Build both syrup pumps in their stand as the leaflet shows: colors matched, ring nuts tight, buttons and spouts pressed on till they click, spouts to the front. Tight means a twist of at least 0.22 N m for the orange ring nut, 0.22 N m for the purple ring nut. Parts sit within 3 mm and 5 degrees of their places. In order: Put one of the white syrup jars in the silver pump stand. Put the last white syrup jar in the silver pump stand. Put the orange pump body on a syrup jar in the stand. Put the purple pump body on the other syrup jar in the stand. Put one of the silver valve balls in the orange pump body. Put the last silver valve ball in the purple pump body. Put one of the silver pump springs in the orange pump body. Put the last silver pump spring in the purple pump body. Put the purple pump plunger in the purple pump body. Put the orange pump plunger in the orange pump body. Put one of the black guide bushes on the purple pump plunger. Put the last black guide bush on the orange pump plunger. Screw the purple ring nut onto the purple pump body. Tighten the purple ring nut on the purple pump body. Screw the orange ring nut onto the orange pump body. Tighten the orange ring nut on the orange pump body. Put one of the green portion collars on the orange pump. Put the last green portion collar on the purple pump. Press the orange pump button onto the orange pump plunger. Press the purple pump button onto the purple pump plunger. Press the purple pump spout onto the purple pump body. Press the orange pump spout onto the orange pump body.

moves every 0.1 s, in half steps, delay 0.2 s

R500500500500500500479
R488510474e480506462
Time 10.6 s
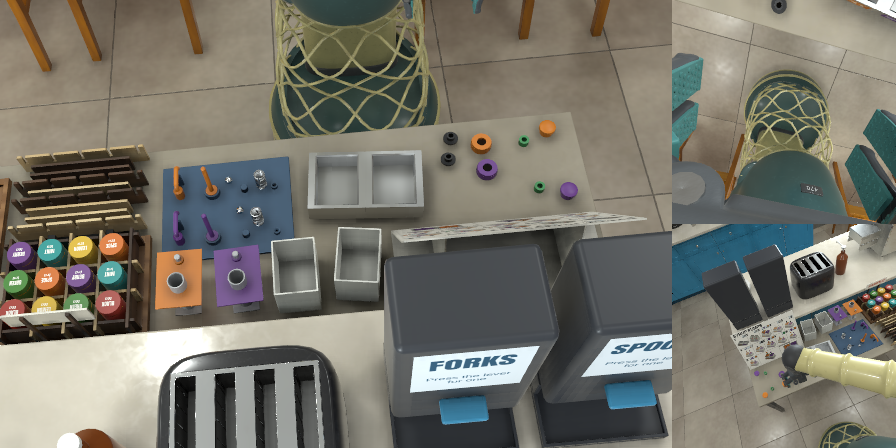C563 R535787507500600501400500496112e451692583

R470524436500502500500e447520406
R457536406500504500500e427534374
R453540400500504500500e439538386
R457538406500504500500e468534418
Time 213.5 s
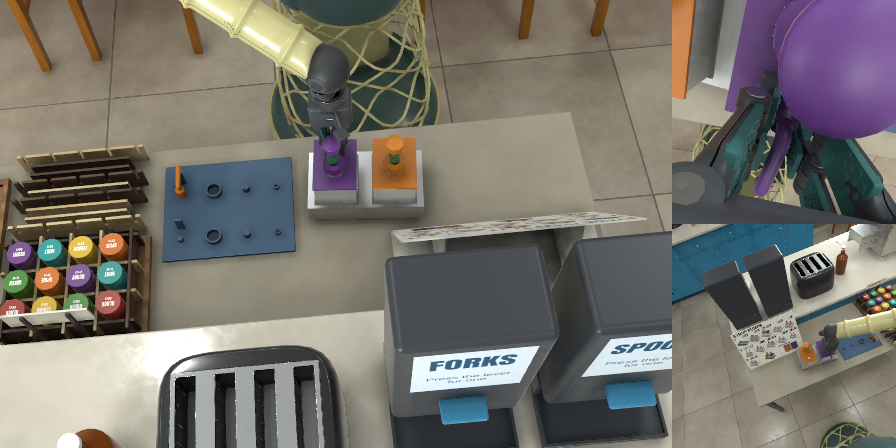C563 R482840469500600500400500500015e384733520

hold
R500496500
hold
R500498500
R502502500
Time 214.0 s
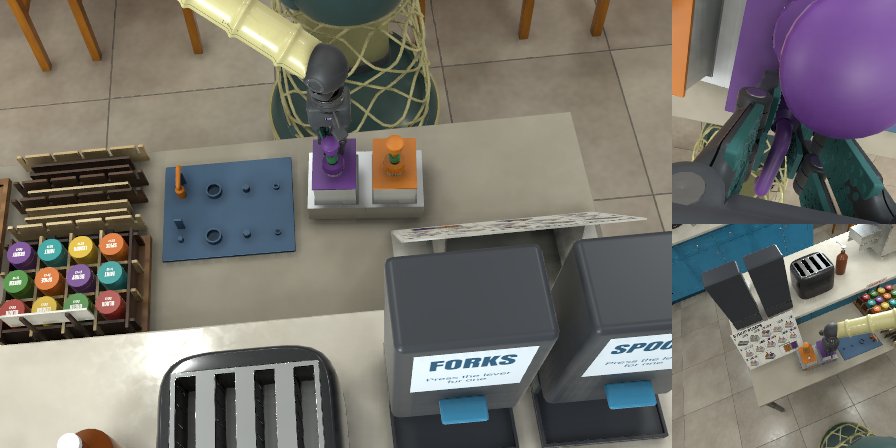C563 R482840469501600500400501499015e384733520

R504502501500500500518
hold
hold
hold
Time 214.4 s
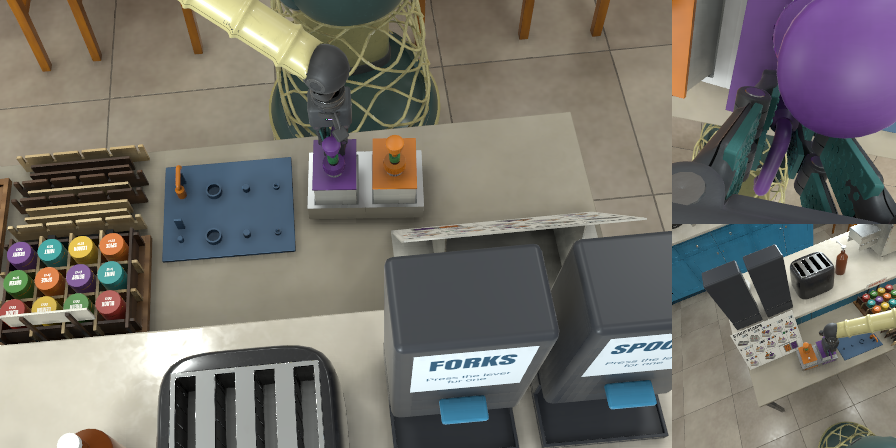C563 R482840469501600500400501499033e384733520

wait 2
R500456502e493490515
R495416503e483480532
R474418510e463486541
R447446514500498502500e442500543
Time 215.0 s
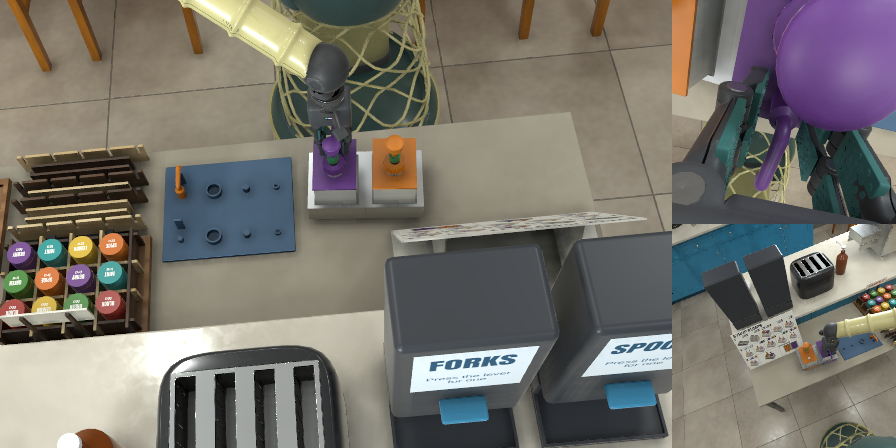C563 R482834469501600500400501499033e382731523

R420480515e424516544
R406504517500496500503e414530543
R400520514e412540540
R402530506500496502500e417546535
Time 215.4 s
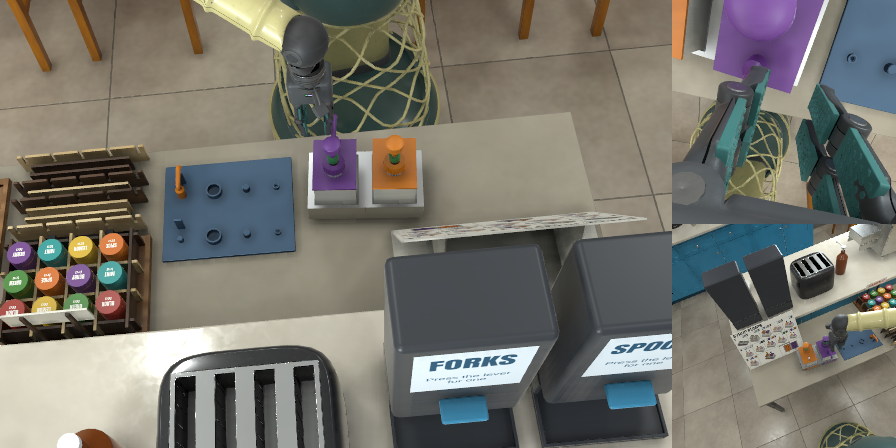C563 R468824472501600500400501498033e366734533

R403536500500496502495e424550532
R401536496e425554534
R402534492502498502500e427558535
R403536488502496502500e434562532
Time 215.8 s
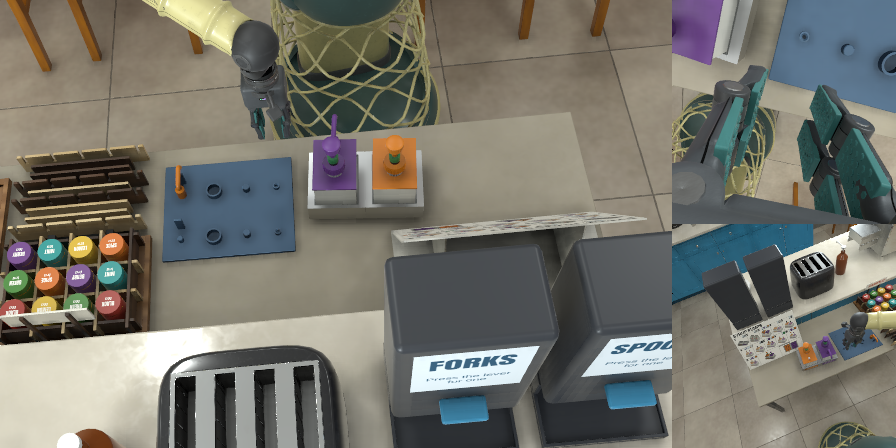C563 R447831473501600499400501495032e348745541

R404536480500496502500e440560531
R405534474500496502500e447560528
R408534467500496502500e456558523
R411536463e463554518
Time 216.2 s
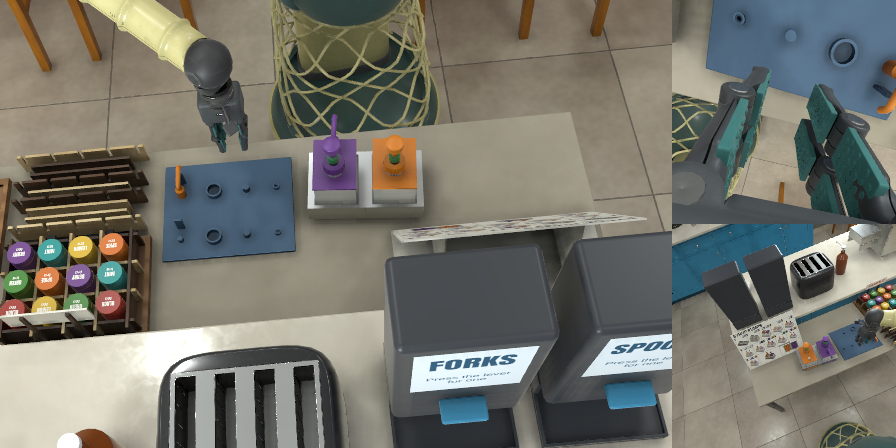C563 R425838470501600500400501493031e334760548

R413534459500498502500e469548513
R419532460500496502500e476540510
R434526467e485530506
R455518476e491520503
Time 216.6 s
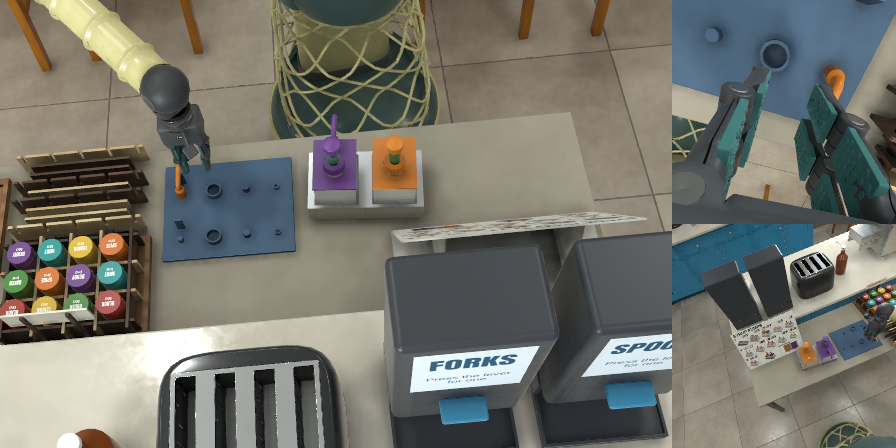C563 R406846461502600500400502490031e327771552

R478508486
hold
R500498500
hold
